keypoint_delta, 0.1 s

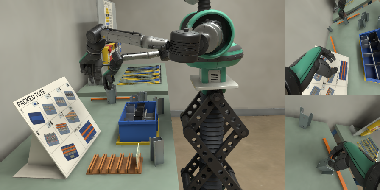R -226 415 1790, 0 100 0, -60 0 80, 10, tips 15 34 124, 24 58 126, 6 59 125, -10 40 66, -21 39 60. L -201 243 1197, 0 100 0, 46 1 -89, 24, tips 15 -27 124, 24 -67 125, 6 -66 125, -10 -40 66, -22 -39 59. Base. Camera 507, -1 25 97, 100 4 0

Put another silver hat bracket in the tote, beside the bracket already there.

R500502500495500506504500494t500503500i500493499m500495500r500500500l500500500 L500500500t500500500i500500500m500500500r500500499l501501500 B500500500
